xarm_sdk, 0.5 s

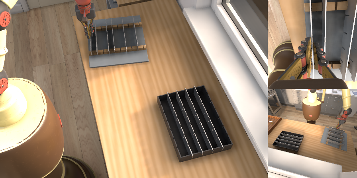R 477 444 75, 0 0 -100, 97 -25 0, 4. Base. Camera 274 -799 1284, 19 55 -81, 93 -37 -3
arm.set_servo_cartesian([476.8, 444.1, 75.4, -180.0, 0.1, 75.3])
arm.set_gripper_position(27)
base.move(0.0, 0.0, 0.0)

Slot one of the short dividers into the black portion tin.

arm.set_servo_cartesian([476.2, 444.3, 85.2, -180.0, 0.1, 75.4])
arm.set_gripper_position(0)
base.move(0.1, 0.0, 0.0)
